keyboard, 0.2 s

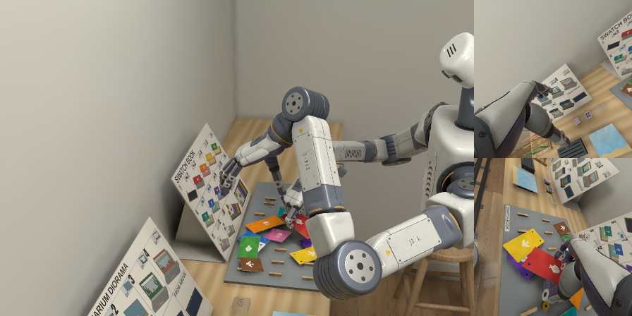R 174 944 1548, 6 100 3, -73 6 -68, 33, tips 16 14 112, 15 80 113, 7 45 63, -10 42 56, -22 42 51. L 26 602 1132, 0 100 0, 98 0 -19, 96, tips 15 12 123, 21 -106 124, 4 -106 125, -13 -107 122, -28 -104 102. Base. Camera 1015, -1 42 91, 100 2 0

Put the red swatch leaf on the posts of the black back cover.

R> d17 f2 w49 k2 e10 j2 x15
